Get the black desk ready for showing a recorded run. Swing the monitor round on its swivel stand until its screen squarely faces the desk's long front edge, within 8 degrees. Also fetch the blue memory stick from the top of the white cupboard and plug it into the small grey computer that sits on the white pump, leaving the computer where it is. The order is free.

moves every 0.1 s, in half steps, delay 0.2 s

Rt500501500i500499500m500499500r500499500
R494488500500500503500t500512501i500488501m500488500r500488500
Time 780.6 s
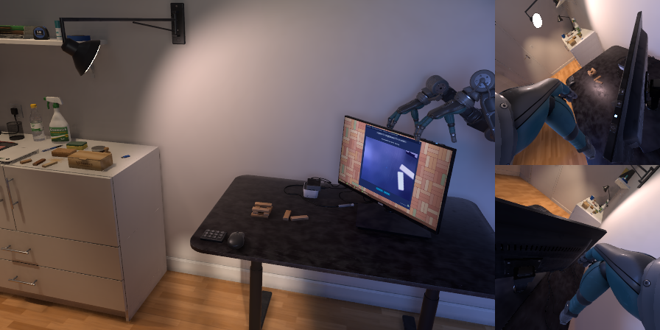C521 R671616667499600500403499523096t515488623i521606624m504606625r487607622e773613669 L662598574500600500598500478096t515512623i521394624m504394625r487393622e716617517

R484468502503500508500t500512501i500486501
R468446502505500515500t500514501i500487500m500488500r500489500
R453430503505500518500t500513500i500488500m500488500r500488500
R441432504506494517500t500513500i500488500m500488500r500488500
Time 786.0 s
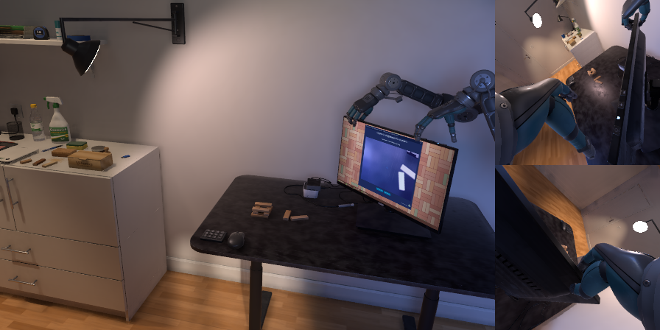C521 R618611672476590535418500443012t515535624i521561625m504562625r487562621e733592672 L662598574500600500598500478096t515512623i521394624m504394625r487393622e716617517

R470498444500464500500
R473498441500464500500
R479498438499464501500
R481498438499464501500
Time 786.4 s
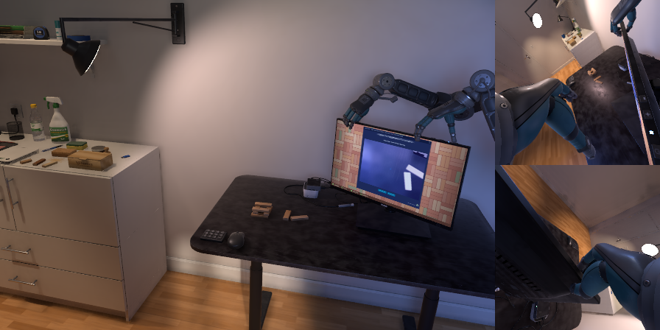C521 R611611661468591528435500424012t515535624i521561625m504562625r487562621e726588667 L662598574500600500598500478096t515512623i521394624m504394625r487393622e716617517

R486498437500462500500
R490498435500462500500
R494498436500466500500
R500498442499468499500
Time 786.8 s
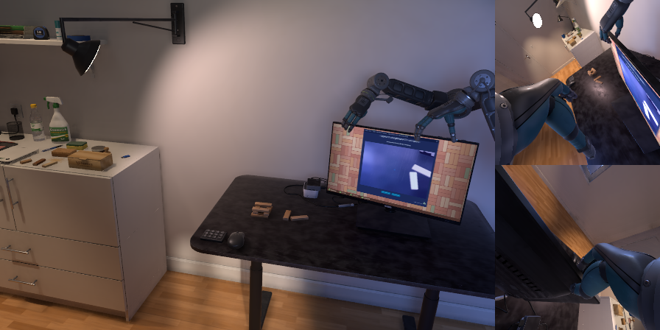C521 R607611649462591519457500410012t515535624i521561626m504562625r487562621e720585662 L662597574500600500598500478096t515512623i521394624m504394625r487393622e716617517

R502498455499474499500
R503498465500480500500
R504498479500488500500
hold
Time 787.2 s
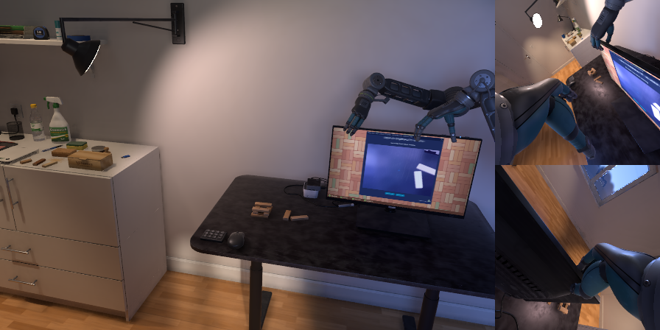C521 R606611638459591510476500403012t515535624i521561625m504562625r487562621e716583658 L662597574500600500598500478096t515512623i521394624m504394625r487393622e716617517

hold
R503498500t502512496
R503496500t501506499i500496499m500499500 L500504497500502500500e497500489
R503492500t500499500i500501500m500501500r500501500 L500508494500504500500e495502479
R503490500t500498500i500502500m500502500r500503500 L500512492500506500500e494502472
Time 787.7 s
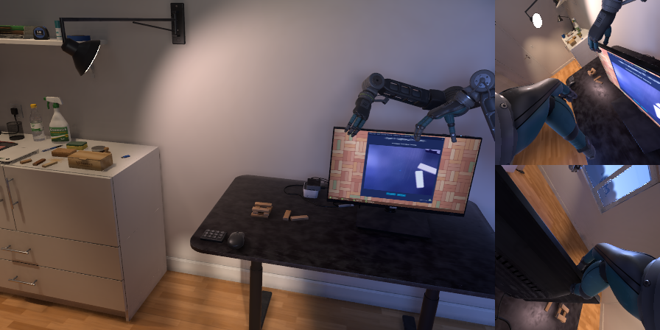C521 R606611636459591509480500402012t515535624i521561626m504562625r487562621e715583657 L662598574500600500598500478096t515512623i521394624m504394625r487393622e715617516

R504490501t500496500i500504500m500505500r500505500 L501514493500508500500e496502469
R504494501t500488500i500511500m500511500r500511500 L500516492500508500500e496502466
R503496500t500487500i500511500m500510500r500510500 L500518492500508500500e498502465
R501494501 L500520489500508500500e500502462
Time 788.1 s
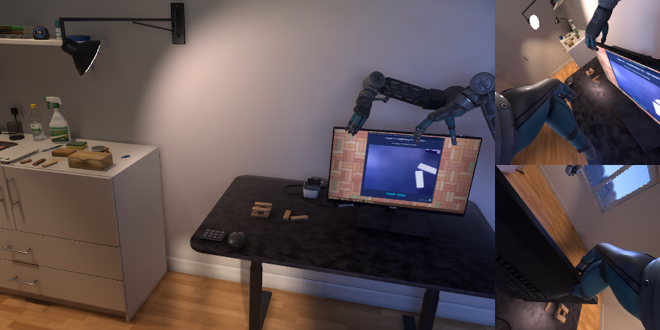C521 R607609635459591509480500402020t515531625i521565626m504566625r487566621e716583658 L662600572500600500596500473096t515512623i521394624m504394625r487393622e715618510

R500492500 L500520489500510500500e500502459
R503492500 L500524486500512500500e503502456
R504492498 L500526486501512499500e503502453
R507480498 L498528484501514499500e501498446
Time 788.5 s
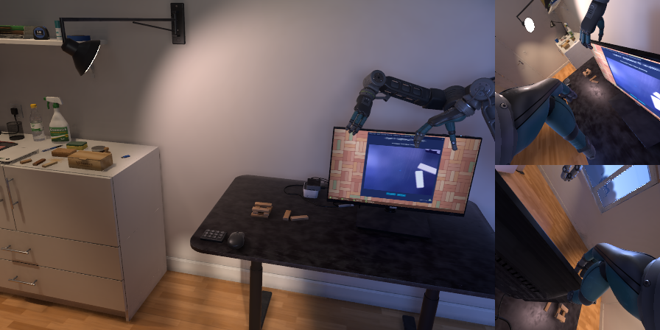C521 R607608635459591509479500402040t515519624i521574626m504574625r487575621e716582658 L662604570500600500594500467096t515512623i521394624m504394625r487393622e715618501

R514466500 L498528484500514500500e506498450
R531452511500502500500 L500530483500514500500
R546454524496510499500 L501530484500514500500
R545468531489532500500 L500532483500516500500
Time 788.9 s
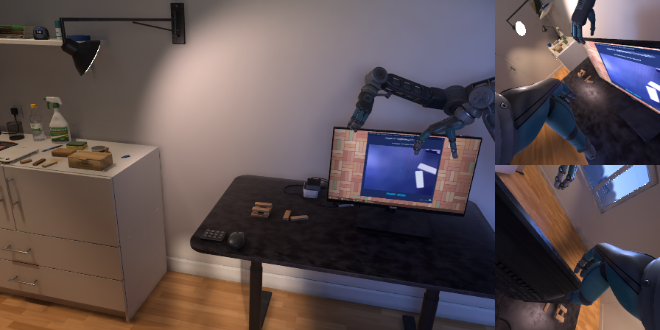C521 R609603635459591509479500402040t515519624i521575626m504574625r487575621e717583661 L662610567500600500590500457096t515512623i521394624m504394625r487393622e716618492

R535486527482554499500 L498532482500516500500
R532500527479564499500 L498532482500516500500
R535502533477566501500 L500530483500514500500
R538504541477566501500 L500530483500514500500
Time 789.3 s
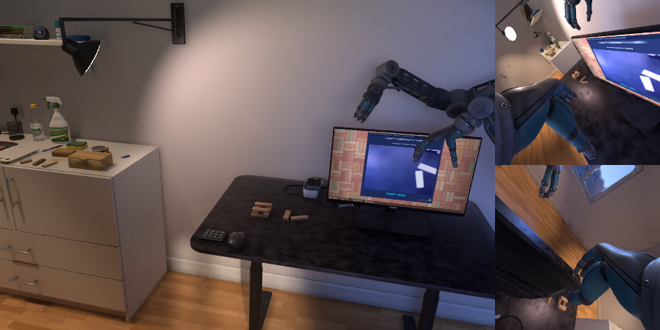C521 R618597641461592511454491412040t515519624i521575626m504574625r487575621e728591667 L662617564500600500585500447096t515512623i521394624m504394625r487393622e720618484

R541504544477566501500e561546508 L500530483501514501500
R541506544477566501500e555544500 L497528483501514501500
R542508543477566501500e551542493 L498526484500512500500
R538510541479568499500 L500524486500512500500
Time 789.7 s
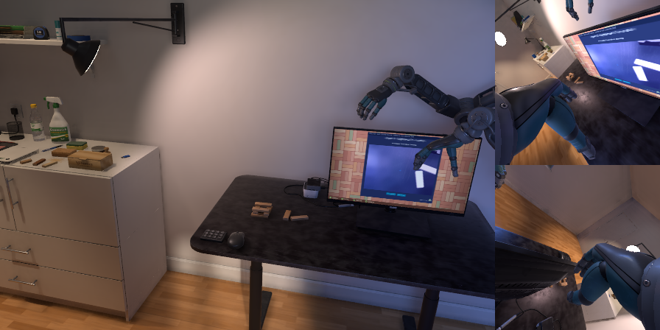C521 R626598650466593513419478446040t515519624i521575626m504574625r487575621e741600670 L661623560500600500579500439096t515512623i521394624m504394625r487393622e724618477

R538512539479568499500 L500522489500512500500
R538518539477566501500 L498520487500510500500
R542530543477566501500 L498520490500508500500
R549552552479566499500 L500518492500508500500
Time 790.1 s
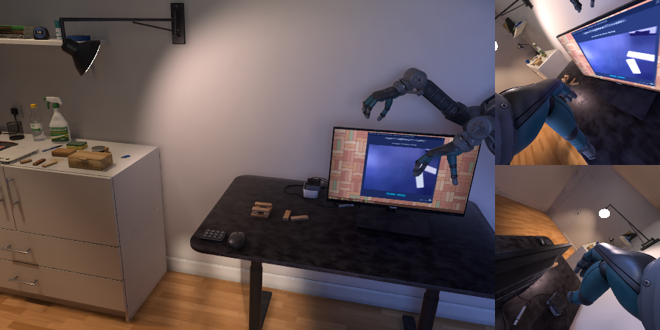C521 R635600659472595512404473494040t515519624i521575626m504574625r487575621e749608666 L661628557500600500573500432096t515512623i521394624m504394625r487393622e726617473

R554572557479566499500 L500516492500508500500
R549582552479562499500 L500514492500506500500
R542578543482556499500 L500512494500506500500
R531560532487544499500 L500508494
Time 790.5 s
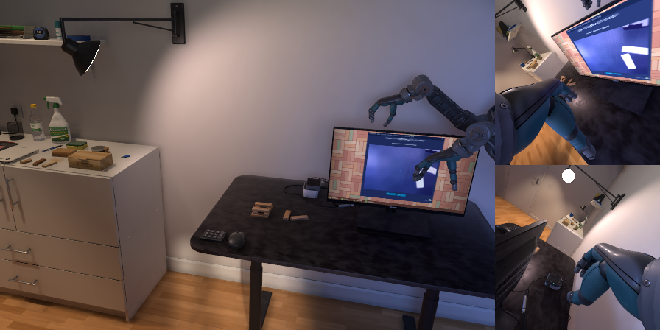C521 R645611670476597508413475542040t515519624i521575626m504574625r487575621e759616659 L661632556500600500569500428096t515512623i521394624m504394625r487393622e728616470

R520544522492532500500 L498506496500504500500
R510524510496518499500
R503510503499506499500
L500500500
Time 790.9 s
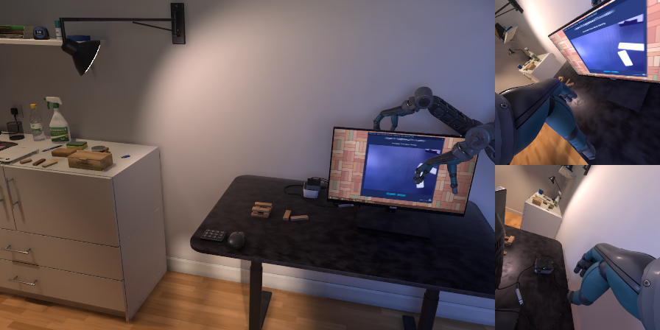C521 R651623676478597505429480568040t515519624i521575626m504574625r487575621e763620653 L661634555500600500567500425096t515512623i521394624m504394625r487393622e728616469

hold
hold
B502500500
B506500500
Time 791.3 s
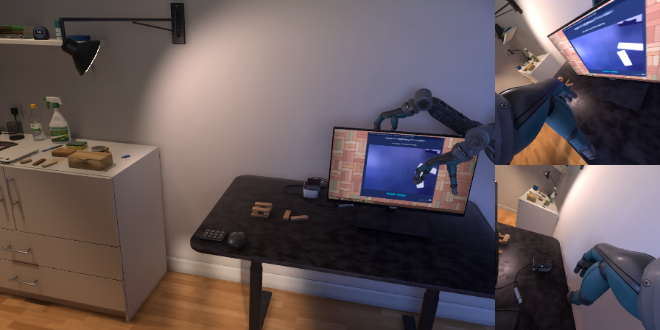C521 R651623676478598505430481568040t515519624i521575626m504574625r487575621e762620653 L661634554500600500567500425096t515512623i521394624m504394625r487393622e728616468

B510500500
B514500500
B518500500
B523500500
